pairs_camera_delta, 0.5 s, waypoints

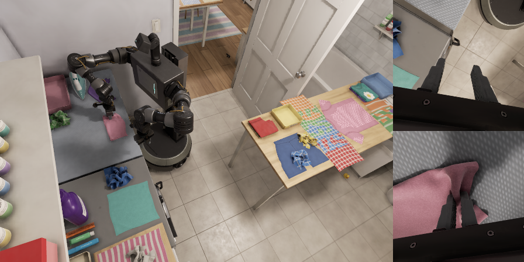R -649 -103 1671, -19 58 79, -36 -79 49, 10. L -323 82 1404, -9 56 83, 73 -52 44, 44. Base. Camera 2238, 9 -56 -83

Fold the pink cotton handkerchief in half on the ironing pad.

R: position x=+11 y=-15 z=-51 rotation rx=+0.0 ry=+0.1 rz=+0.0 grip=-3 | L: position x=-1 y=+1 z=+0
